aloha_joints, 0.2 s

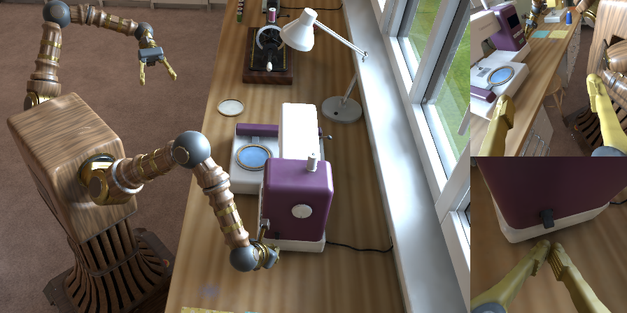R joints 146 34 -69 101 -101 68 -138, 319 -627 861, 68 15 -72, 21 -98 0, 0. L joints 147 28 27 98 31 -71 76, 406 69 1058, -32 -86 -39, -95 31 8, 100. Torso joints 250. Camera -212 -1086 1954, 45 54 -71, 76 -65 0
[2.564, 0.486, 0.478, 1.714, 0.544, -1.241, 1.319, 1.00, 2.542, 0.593, -1.204, 1.756, -1.763, 1.192, -2.408, 0.00, 0.250]

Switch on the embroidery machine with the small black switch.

[2.563, 0.486, 0.478, 1.713, 0.544, -1.242, 1.319, 1.00, 2.533, 0.599, -1.191, 1.757, -1.752, 1.180, -2.415, 0.00, 0.250]
